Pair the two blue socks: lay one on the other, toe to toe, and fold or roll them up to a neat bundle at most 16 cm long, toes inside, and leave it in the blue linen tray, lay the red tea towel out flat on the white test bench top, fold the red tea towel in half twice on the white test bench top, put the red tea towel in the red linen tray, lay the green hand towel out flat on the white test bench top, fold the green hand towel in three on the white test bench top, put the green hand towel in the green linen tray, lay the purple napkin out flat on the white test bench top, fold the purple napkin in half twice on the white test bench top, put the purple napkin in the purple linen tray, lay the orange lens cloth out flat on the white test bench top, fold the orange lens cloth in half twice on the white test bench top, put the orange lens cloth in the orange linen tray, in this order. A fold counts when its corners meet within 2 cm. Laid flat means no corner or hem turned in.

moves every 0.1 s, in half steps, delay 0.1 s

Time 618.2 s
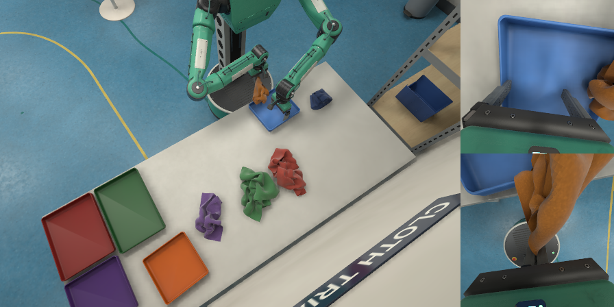C569 R531801481500600500415500447002e453749432 L561802428502600497447503584107e616730502

R498498508
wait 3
L508502496498500498500
L508504496
L508508496496500496500
L508512494494500496500
L510514494
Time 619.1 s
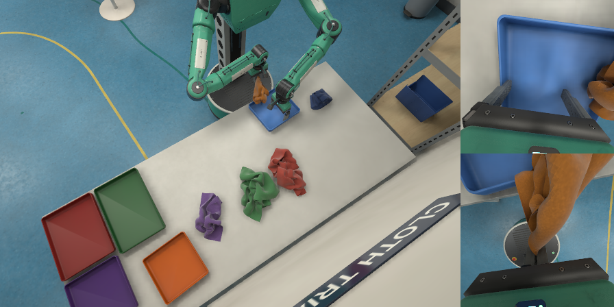C569 R531800481500600499415500447002e453749432 L561802428502600497446503584107e616731502

L510516492492502496500
hold
hold
hold
hold
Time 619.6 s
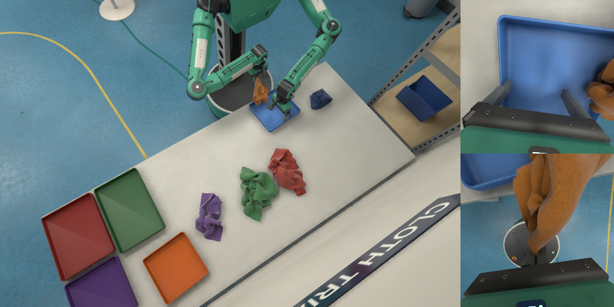C569 R531801482500600500415500447002e453750432 L561802428502600497447504585107e616731502

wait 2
R500494502
R500488502
R500482504e506488492
R500478506
R500480506
